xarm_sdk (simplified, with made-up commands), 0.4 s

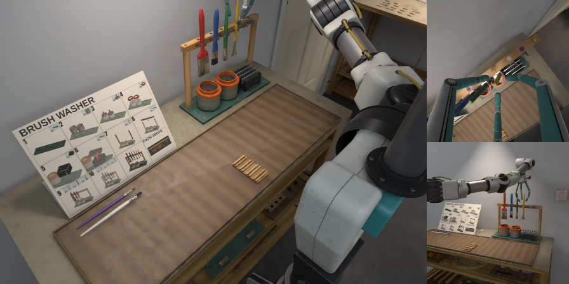R 718 -490 340, 19 -2 -98, -91 -37 -16, 47, tips 0 -30 200, 26 15 200, -26 15 200. Base. Camera -30 386 851, 49 -50 -72, -70 -71 2
arm.set_servo_cartesian([717.7, -489.8, 340.3, -170.5, -5.0, -68.5])
arm.set_gripper_position(230)
arm.move_thumb(0.0, -30.3, 199.7)
arm.move_index(25.8, 14.9, 200.0)
arm.move_middle(-26.1, 14.9, 199.8)
base.move(0.0, 0.0, 0.0)

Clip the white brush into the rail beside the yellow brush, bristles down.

arm.set_servo_cartesian([669.4, -481.4, 352.2, -166.5, -6.1, -71.0])
arm.move_thumb(0.0, -30.4, 199.7)
arm.move_index(26.0, 15.0, 199.9)
arm.move_middle(-26.2, 15.1, 199.8)
base.move(0.0, -0.2, 0.0)
